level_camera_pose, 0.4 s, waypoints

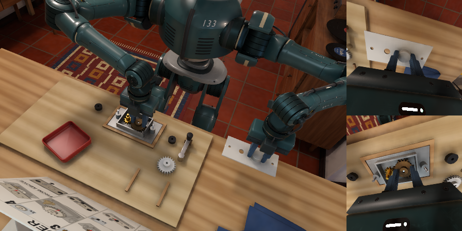R -41 688 534, 0 100 0, 92 1 -39, 31. L 316 626 388, 0 100 0, 92 0 -39, 30. Base. Camera 737, 8 77 63, 99 -11 0
R490672384500600500592501461031 L579656347500600500592500461030 B500500500

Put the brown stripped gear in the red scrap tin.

R490673384 L579656347500600500592500461000
